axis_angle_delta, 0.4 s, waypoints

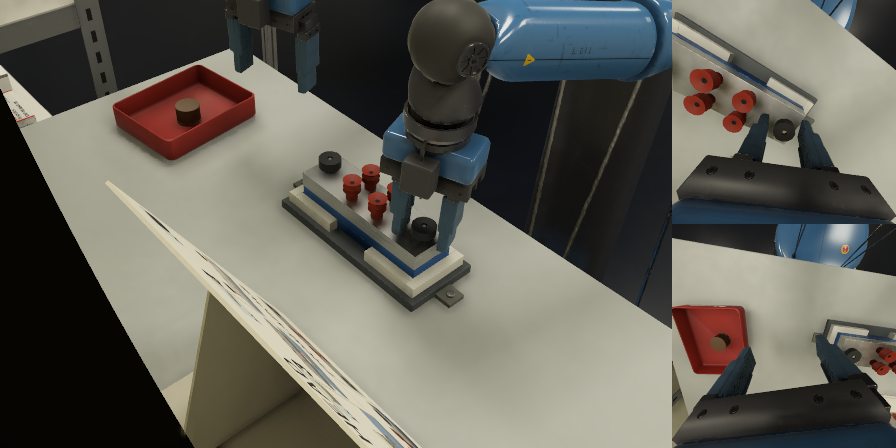R 415 -198 127, 0 0 -100, -28 96 0, 85. L 447 89 71, 1 -2 -100, -31 95 -2, 42. Base. Camera 920 455 608, -51 -54 -67, -73 68 1

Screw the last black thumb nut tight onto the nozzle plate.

left position: 0.0 0.0 -0.1; rotation: -0.07 -0.38 -0.92 0.1; gripper: 3.2
base: 0.0 0.0 0.0
